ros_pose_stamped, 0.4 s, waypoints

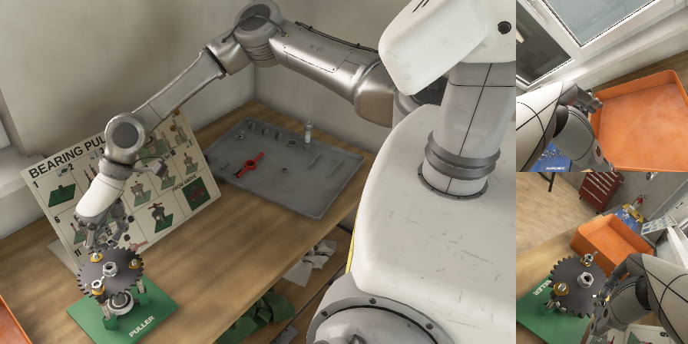R 622 -32 159, -1 0 -100, 20 98 -1, 5, tips 17 36 122, 19 67 123, 7 48 70, -11 46 62. L 596 376 341, 0 0 -100, -99 -11 0, 104, tips 9 10 133, 25 -112 135, 6 -113 135, -11 -113 131. Base. Camera 88 408 854, 33 -70 -63, -91 -42 0
right_pose: {position: {x: 0.6225, y: -0.0315, z: 0.1590}, orientation: {x: -0.103, y: -0.995, z: 0.003, w: 0.003}}
right_gripper: {position: 0.0050}
right_thumb: {thumb_x: 0.0173, thumb_y: 0.0363, thumb_z: 0.1225}
right_index: {index_x: 0.0190, index_y: 0.0668, index_z: 0.1232}
right_middle: {middle_x: 0.0070, middle_y: 0.0482, middle_z: 0.0700}
right_ring: {ring_x: -0.0108, ring_y: 0.0459, ring_z: 0.0621}
left_pose: {position: {x: 0.5960, y: 0.3757, z: 0.3412}, orientation: {x: 0.745, y: -0.667, z: -0.003, w: 0.000}}
left_gripper: {position: 0.1037}
left_thumb: {thumb_x: 0.0088, thumb_y: 0.0099, thumb_z: 0.1331}
left_index: {index_x: 0.0249, index_y: -0.1124, index_z: 0.1349}
left_middle: {middle_x: 0.0065, middle_y: -0.1126, middle_z: 0.1353}
left_ring: {ring_x: -0.0114, ring_y: -0.1133, ring_z: 0.1313}
base: {forward: 0.0000, left: 0.0000, turn_left: 0.000}

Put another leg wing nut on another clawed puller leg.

right_pose: {position: {x: 0.6400, y: -0.0023, z: 0.1663}, orientation: {x: -0.090, y: -0.996, z: 0.001, w: 0.000}}
right_gripper: {position: 0.0000}
right_thumb: {thumb_x: 0.0172, thumb_y: 0.0406, thumb_z: 0.1210}
right_index: {index_x: 0.0197, index_y: 0.0620, index_z: 0.1213}
right_middle: {middle_x: 0.0070, middle_y: 0.0485, middle_z: 0.0697}
left_pose: {position: {x: 0.5959, y: 0.3755, z: 0.3414}, orientation: {x: 0.745, y: -0.667, z: -0.003, w: 0.000}}
base: {forward: 0.0001, left: 0.0001, turn_left: 0.001}
